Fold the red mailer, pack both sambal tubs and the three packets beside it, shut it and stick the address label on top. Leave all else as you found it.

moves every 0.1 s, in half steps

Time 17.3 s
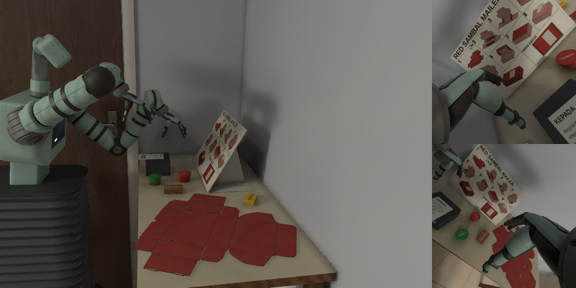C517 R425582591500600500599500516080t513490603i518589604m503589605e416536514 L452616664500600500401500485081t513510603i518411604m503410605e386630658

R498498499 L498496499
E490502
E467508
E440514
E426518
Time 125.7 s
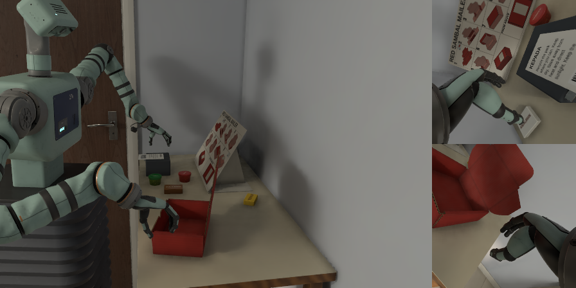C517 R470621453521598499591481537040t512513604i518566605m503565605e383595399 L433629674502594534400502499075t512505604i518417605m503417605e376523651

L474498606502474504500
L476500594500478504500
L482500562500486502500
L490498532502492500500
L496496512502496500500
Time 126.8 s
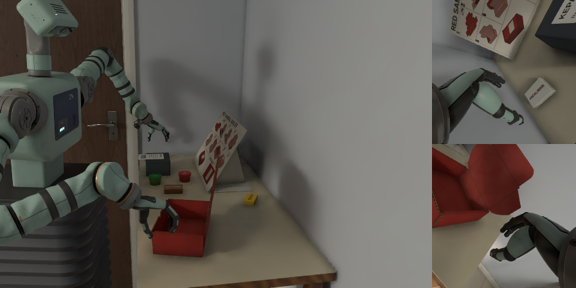C517 R470621452521598499591481537040t512513604i518566605m503565605e383595399 L428629692494594534401500485075t512505604i518417605m503417605e375526652

hold
hold
hold
L502544490500510500500
L504588482500520500500
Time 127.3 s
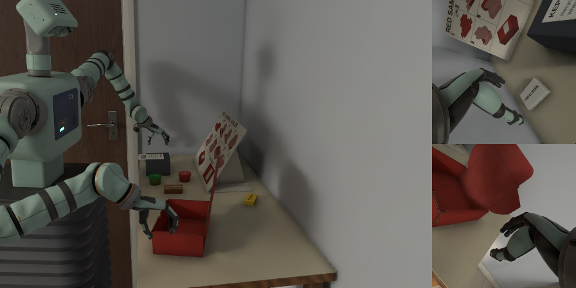C517 R470621452521598499591481537040t512513604i518566605m503565605e383595399 L429636690496594534401499490075t512505604i518417605m503417605e376529653

L504588488
L500570496500504500500t500496500i500502500m500503500
L500548498t500494500i500505500m500505500
L498530496
L498512496t500498500i501500500m500501500
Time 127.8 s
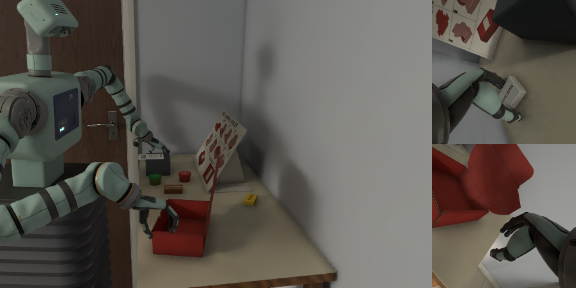C517 R470621452520598499591481537040t512513604i518566605m503565605e383595399 L429652689497594534400499494065t513499604i517422605m503421605e376546657

Lt500493500i500503500m500503500
Lt500499500i500502500m500501500
R500496500 Lt500497500m500503500
Lt500495500i500505500m500505500
hold
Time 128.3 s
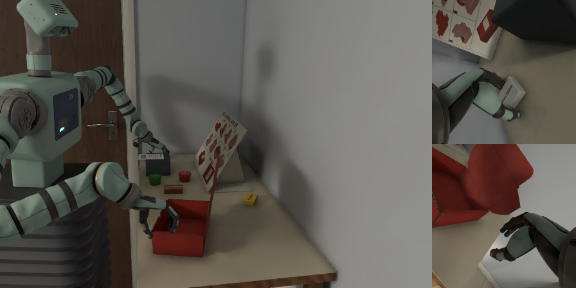C517 R470621452520598499591481537040t512513604i518566605m503565605e383595399 L429652689497594534400500494058t513494604i517423605m503425605e376546657

Lt500495500i500505500m500505500
Lt500495500i501505500m500505500
Lt500496500i501505500m500505500
Lt500496500i501506500m500505500
Lt500496500i500506500m500505500
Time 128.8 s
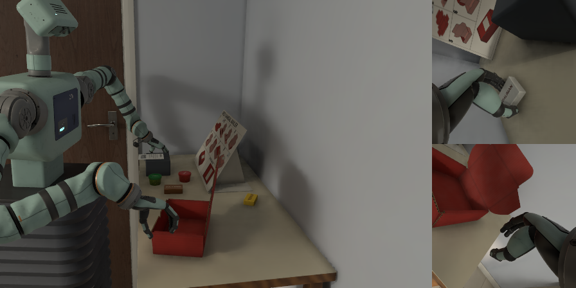C517 R470621452521598499591481537040t512513604i518566605m503565605e383595399 L429652689497594534400500494047t513489604i518428605m503432605e376546657

Lt500496500i500506500m500505500
Lt500501500i500506500m501500500
L498494500i500505500m500499500
L498478500i500505500
L500454498t500499500i500500501m500501500
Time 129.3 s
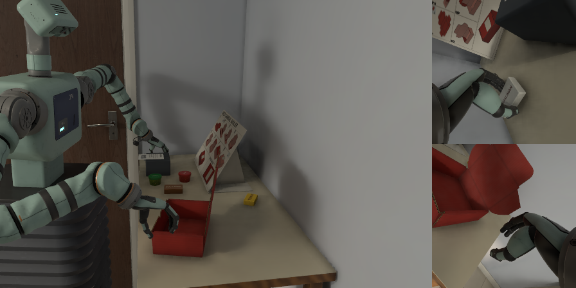C517 R470621452520598499591481537040t512513604i518566605m503565605e383595399 L429649689497594534400499494044t513490604i518434605m503432605e376545657

L500430496t501490499i500504500m500504499
L500416496t501482498i500508499m500506499
L498418496t501478496i500513497m500507498
L498430496t501480496
L498454498t501479495i500514497m500509498
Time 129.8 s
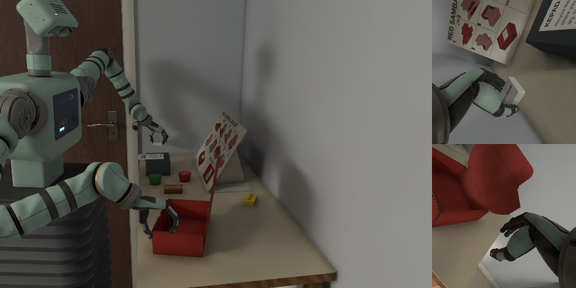C517 R470621452521598499591481537040t512513604i518566605m503565605e383595399 L429630689497594534400499494039t513486604i518435605m503434605e376527652

L498476498
hold
L500496500
L500496498
hold
